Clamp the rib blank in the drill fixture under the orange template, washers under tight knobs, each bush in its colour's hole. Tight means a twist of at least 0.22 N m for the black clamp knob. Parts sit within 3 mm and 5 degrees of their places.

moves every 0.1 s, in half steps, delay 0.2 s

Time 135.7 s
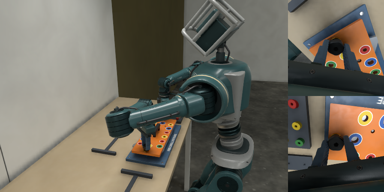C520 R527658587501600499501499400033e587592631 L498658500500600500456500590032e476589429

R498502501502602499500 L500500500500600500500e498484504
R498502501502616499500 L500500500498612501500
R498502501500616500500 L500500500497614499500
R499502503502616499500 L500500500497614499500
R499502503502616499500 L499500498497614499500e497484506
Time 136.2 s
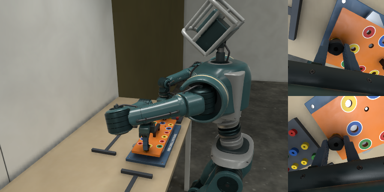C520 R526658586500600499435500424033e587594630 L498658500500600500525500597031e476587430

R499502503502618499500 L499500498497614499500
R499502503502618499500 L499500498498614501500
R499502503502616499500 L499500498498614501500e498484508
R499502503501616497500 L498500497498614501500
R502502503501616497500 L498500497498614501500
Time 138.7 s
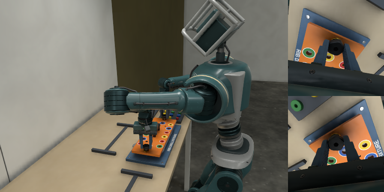C520 R526659587500600500579500439032e590608627 L498658500500600500401500514031e474572435

R498502501500500500511 L498500504501498502513
L499500503500498500500
hold
R502500499500474500500 L500500500500476500500
R500500500500432500500 L500500500500434500500
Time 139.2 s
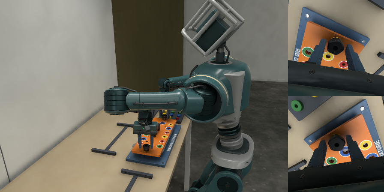C520 R526659587500600500579500439043e590608627 L498658500500600500401500514044e474572436

R500500500498400501500e499482505 L500500500500400500500e500506496
R500500500498390501500 L500500500503388501500
R500500500500388500500 L500500500501388502500
R500500500501388502500 L500500500500388500500
R500500500500388500500 L497500499500388500500e501512497
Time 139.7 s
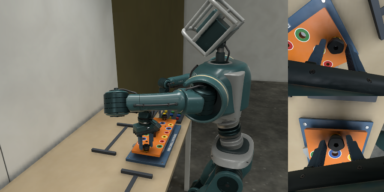C520 R526659587500600500600500505043e589605628 L498658500500600500416500446044e474574435

R500500500500388500500 L500500500502388499500
R500500500500388500500 L500500500503388501500
R500500500498388501500 L500502500500388500500e500510496
R500500500498388501500 L500500500500388500500
R500500500501388502500e498486504 L500500500500388500500
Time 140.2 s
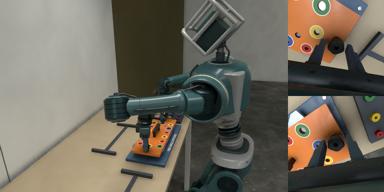C520 R526659587501600500549500587043e589603629 L498658500500600500501500400044e474577433

R500500500501388502500 L502500499501388502500
R500498500500388500500 L500500500501388502500e500508496
R500500500500388500500 L500500500502388499500
R500500500498388501500 L500500500502388499500
R500500500498388501500e499486503 L499500498500388500500
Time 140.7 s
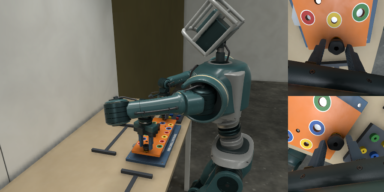C520 R526659587500600500452500588043e588600629 L498658500500600500585500447044e475580432

R500500500500388500500 L500500500500388500500
R500500500500388500500 L500500500501388502500
R499500498500388500500 L500502500501388502500e501508497
R500500500500388500500 L500500500500388500500
R500500500498388501500 L500500500500388500500
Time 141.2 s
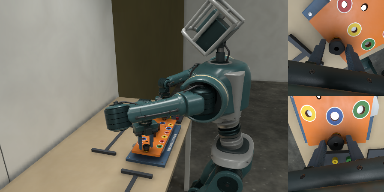C520 R526659587500600500400500506043e588597630 L498658500500600500590500544044e475584431

R500500500498388501500 L502500499500386500500
R500500500501388502500e498486504 L500500500501386502500e502512496
R500500500501388502500 L500502500500388500500
R500500500500388500500 L500500500500388500500
R500500500500388500500 L500500500500388500500e502514496
